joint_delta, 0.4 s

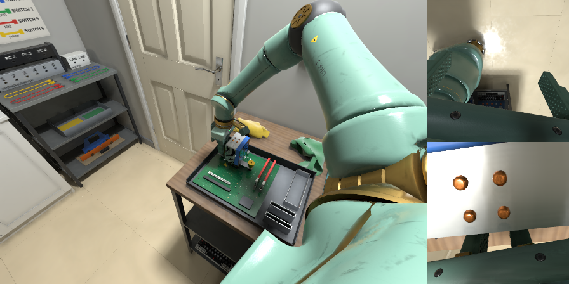R joints -54 136 12 91 -69 44 165, 466 -425 65, 0 0 -100, -34 94 0, 22. L joints 53 127 -63 127 127 -80 -63, 222 520 218, 1 0 -100, 100 0 1, 110. Torso joints 343. Base. Head -43 43. Camera 125 -56 565, 53 -50 -68, -68 -73 0

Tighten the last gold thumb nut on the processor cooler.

R500500500500500500501515 B500500500
